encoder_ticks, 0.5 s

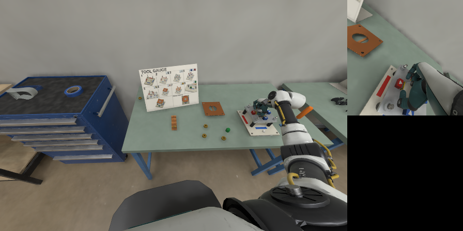R joints 26 55 60 57 -60 -15, 472 -665 940, 1 0 -100, 98 -20 1, 20, tips 17 22 107, 17 71 107, 6 44 68, -10 41 60, -22 40 55. Torso joints 402. Base. Head -12 48. Camera 73 -23 1502, 65 -14 -75, -21 -98 0
2343,2672,2727,2698,1370,1879,20,17,22,107,17,71,107,6,44,68,-10,41,60,-22,40,55,402,0,0,2048,1911,2594

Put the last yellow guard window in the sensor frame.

2341,2701,2774,2703,1335,1914,20,16,22,107,17,72,107,6,44,74,-10,41,64,-21,39,59,402,0,0,2048,1911,2594
